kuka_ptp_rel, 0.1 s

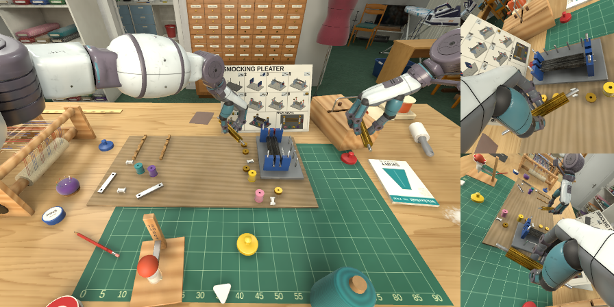R joints 111 65 -87 83 121 -73 -62, 728 -418 216, 0 0 -100, 26 97 0, 16, tips 22 41 153, 34 77 154, 9 77 154. L joints 118 23 -107 74 103 -51 -13, 852 1 132, -5 17 -98, -51 84 17, 16, tips 21 -40 153, 34 -77 154, 8 -77 154. Torso joints 491. Base. Head 0 41. Camera 194 0 584, 75 0 -66, 0 -100 0

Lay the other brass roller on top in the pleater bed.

R: PTP_REL {A1 0.05, A2 0.03, A3 0.02, A4 0.08, A5 -0.02, A6 -0.01, A7 0.06}
R: GRIP(0.6)
L: PTP_REL {A1 -0.54, A2 -2.31, A3 1.11, A4 -2.02, A5 1.66, A6 -1.90, A7 -4.14}
L: GRIP(1.1)
